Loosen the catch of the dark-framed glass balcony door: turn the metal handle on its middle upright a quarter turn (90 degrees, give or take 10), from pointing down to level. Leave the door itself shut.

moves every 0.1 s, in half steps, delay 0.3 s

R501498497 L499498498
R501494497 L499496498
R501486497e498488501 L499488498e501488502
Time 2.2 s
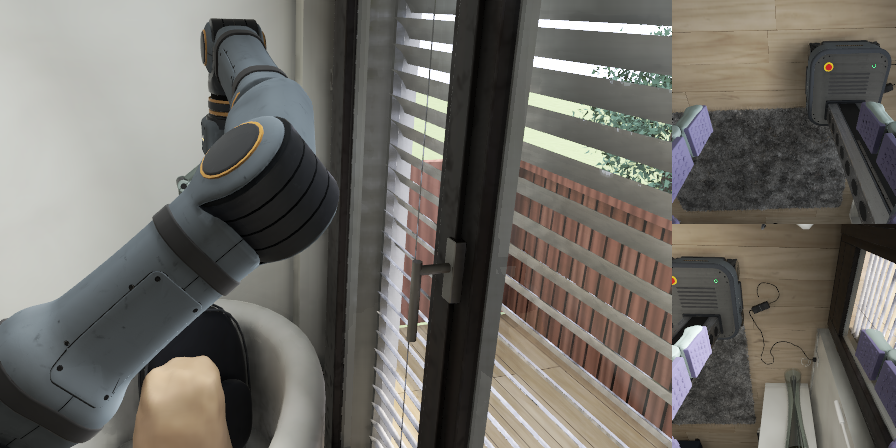C520 R473570441500600500595500530106e490534364 L277587387500600500595500530106e290519307

R499474498e498474501 L501476497e501476502
R498460496e500460500 L500460496e498460501
R498446496e498446501 L500446496e501448502
R500432496e494436501 L498432496e504440503
R501426497e491430500 L499426498e506436503
R501428497e494432501 L499428498e506436503
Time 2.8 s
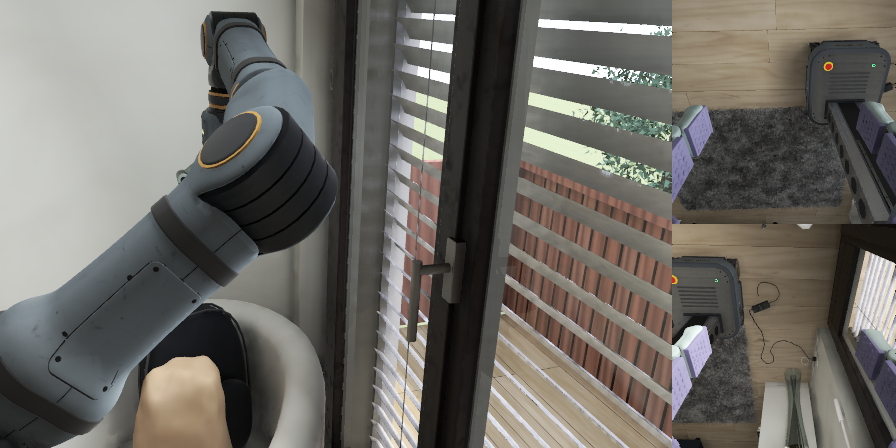C520 R473567441500600500595500530106e490532364 L277585387500600500595500530106e290517307

R499434498e496434500 L501434497e504436503
R499436498e498436501 L501438497e501438502
R499436498e498436501 L501438497e501438502
R498438496e500438500 L499440498e499438503
R500438496e500438500 L498438496e499438503
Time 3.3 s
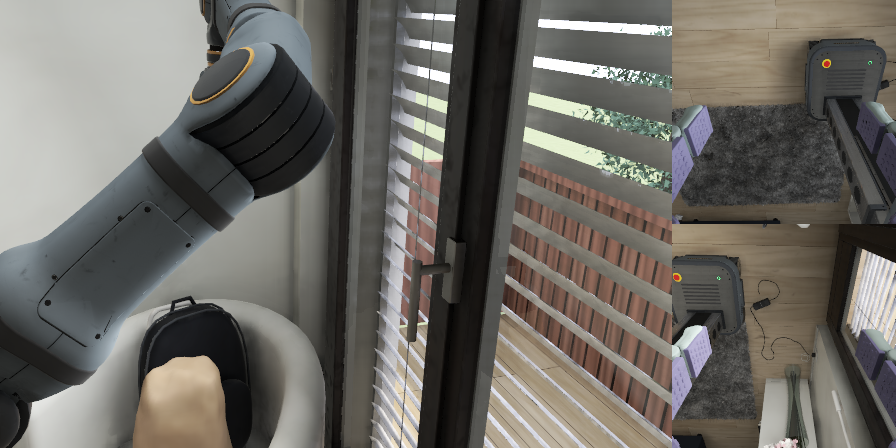C520 R473555440500600500596500530106e489520364 L277572387500600500595500530106e291505307

R500438496e500438500 L498438496e499438503
R501436497e498438501 L501436497e501438502
R499436498e498436501 L501436497e501438502
R499438498e498438501 L501438497e501438502
R499440498e501440502 L499440498e499440503
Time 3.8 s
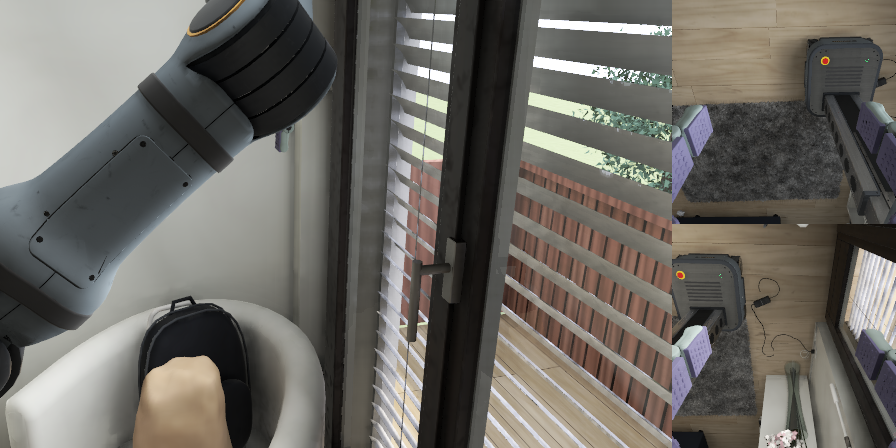C520 R473545441500600500595500530106e489508364 L277562387500600500596500530106e291494307

R500440496e501440502 L498440496e499440503
R500438496e498438501 L498440496e499440503
R500438496e498440501 L500440496e499440503
R499438498e498440501 L501440497e501440502
R499444498e503444501 L501446497e497442504
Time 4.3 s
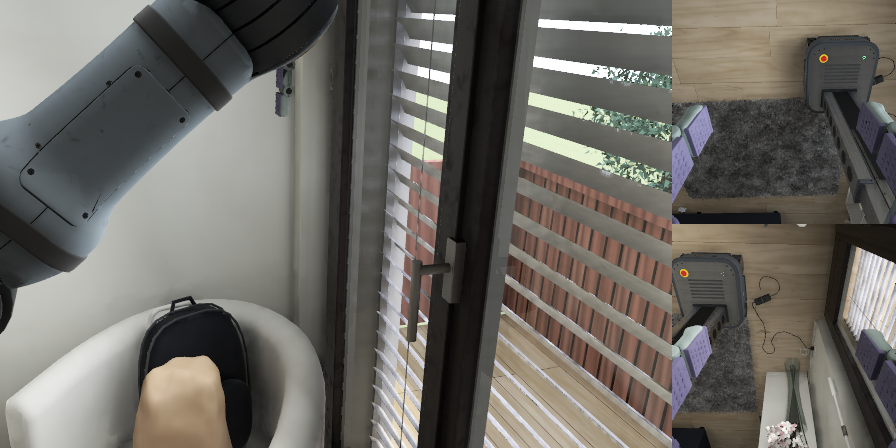C520 R473534441500600500595500530106e489497364 L277551387500600500596500530106e291483307

R499456498e508452503 L499456498e495446503
R501470497 L499470498e495462503
hold
hold
hold
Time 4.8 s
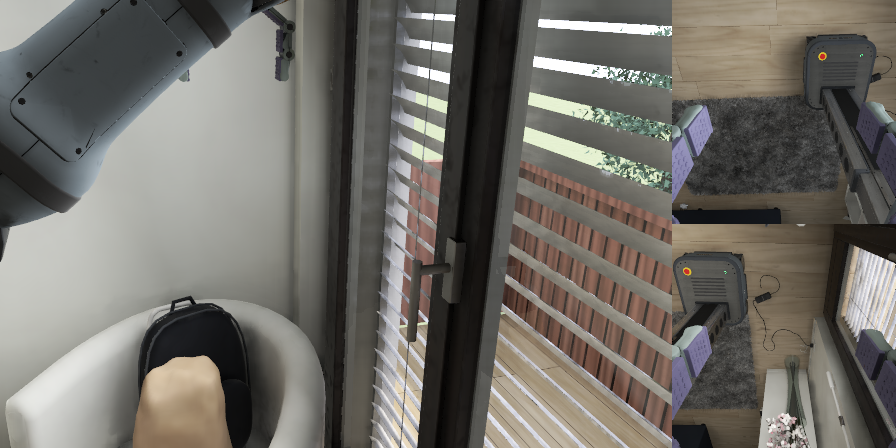C520 R473523441500600500595500530106e489486364 L277540387500600500596500530106e291472307

hold
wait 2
R502500499502502499500
R511508503500506496500
R523522510501512493500
R539540518500520487500
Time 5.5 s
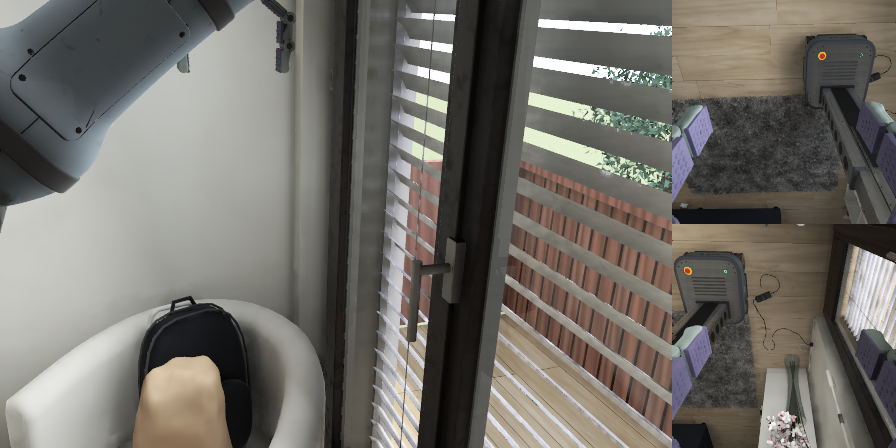C520 R473520441500600500595500530106e490484364 L277538387500600500596500530106e290469307

R555558528502528483500
R571574537505536475500 L501498497
R586590543508544471500
R597604547511550465500
R605616549515556460500
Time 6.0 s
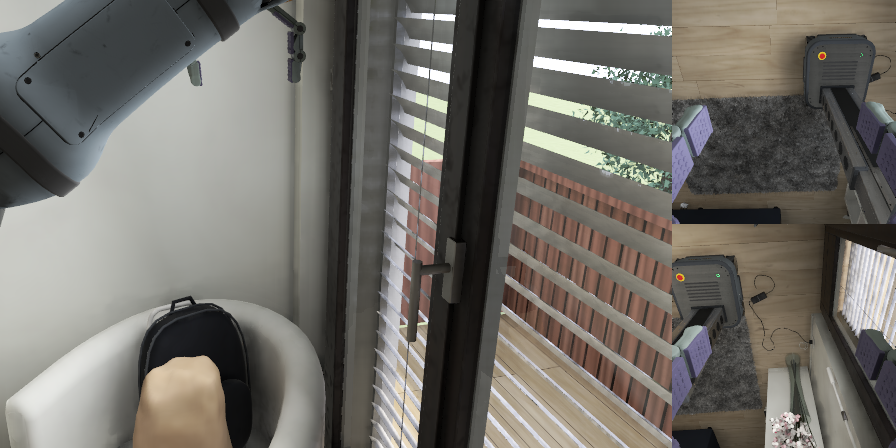C520 R476524443504600500597496524106e492487366 L277538387500600500596500530106e290469307

R609626549520560456500
R611634548525562453500
R612640545532562449500
R607644541538562448500
R599642534546560449500
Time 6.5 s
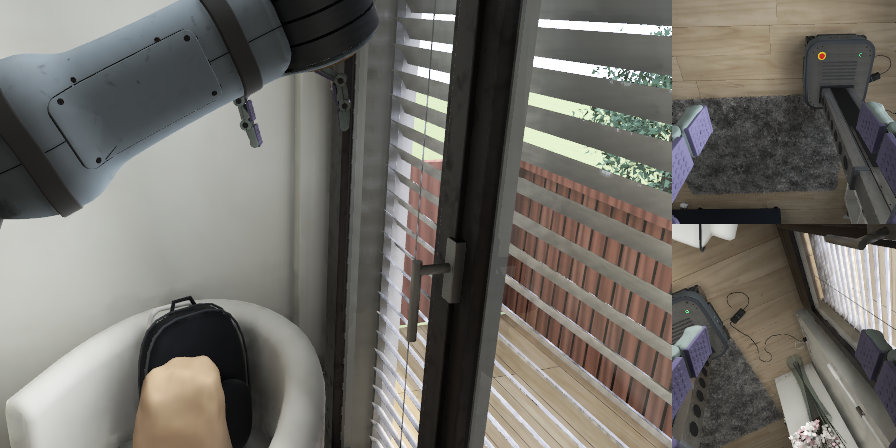C520 R495544452525597501596475490106e498501373 L277537387500600500595500530106e290469307

R591640527550556449500
R578634520555552451500e508644503 Le500498504
R565628511558546452500
R551618503560540455500
R537608497562534459500
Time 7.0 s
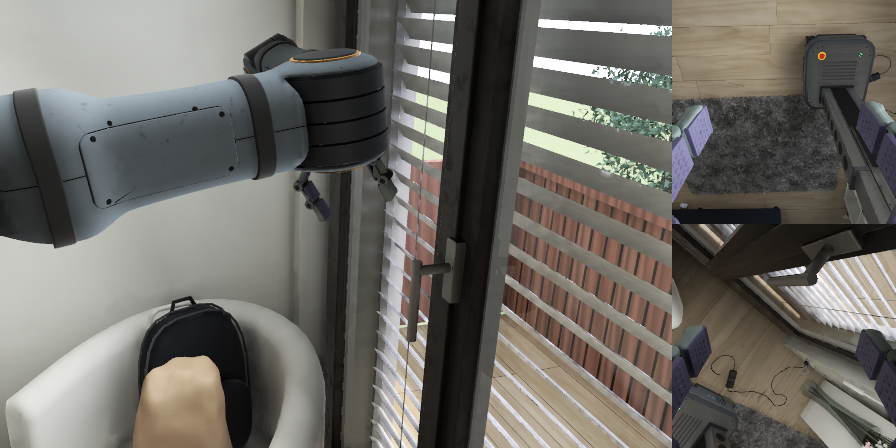C520 R515571460555584505572456447106e502524378 L277537387500600500596500530106e290469307

R526596489564530462500
R515584485561524466500
R506572481558518469500
R498560479552514475500
R493550479547510478500
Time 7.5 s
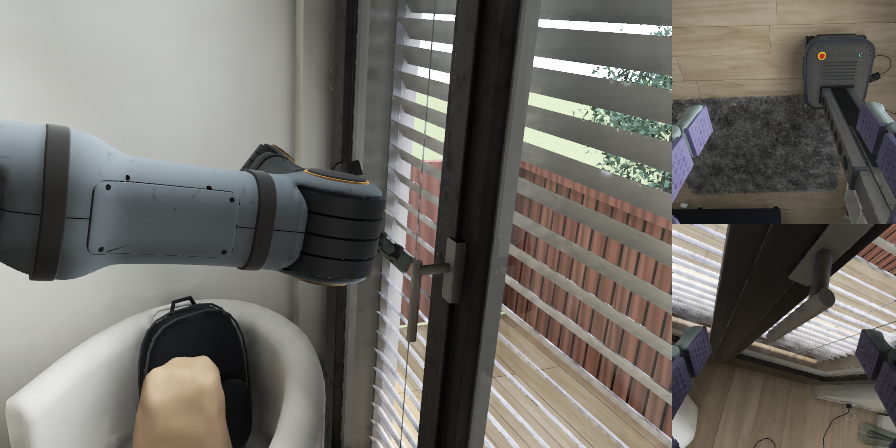C520 R525593462578561514542465416106e501548376 L277537387500600500595500530106e290469307

R492538480540508481500
R490530481533504485500
R492520484526502489500
R494512488517502493500
hold
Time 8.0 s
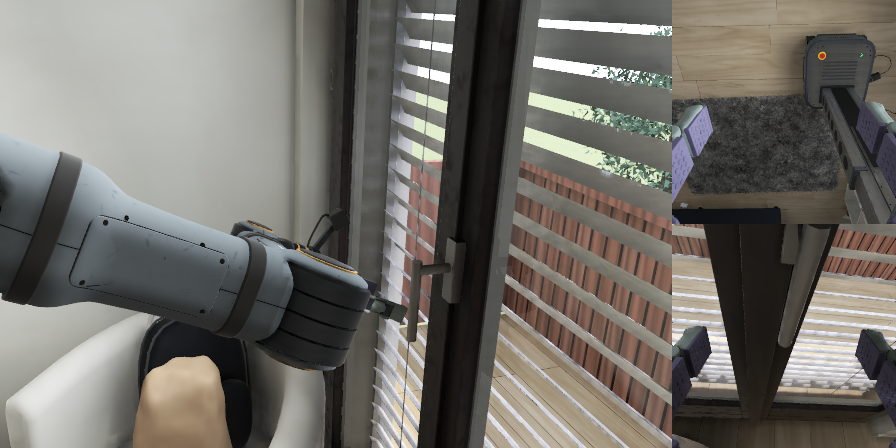C520 R526605459588541522529490405106e498564369 L277537387500600500596500530106e290469307

hold
R498498496502500499500
hold
hold
hold
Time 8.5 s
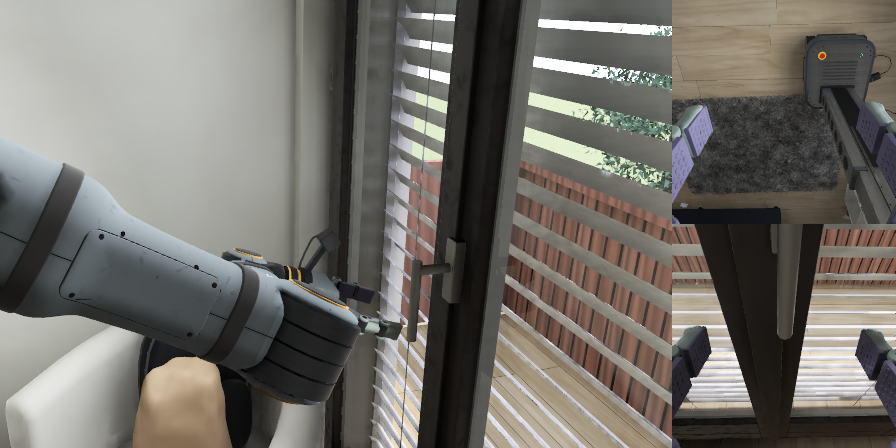C520 R525608457590534525527500404106e496569367 L277537387500600500595500530106e290469307

hold
hold
R500496496
R500494496
hold
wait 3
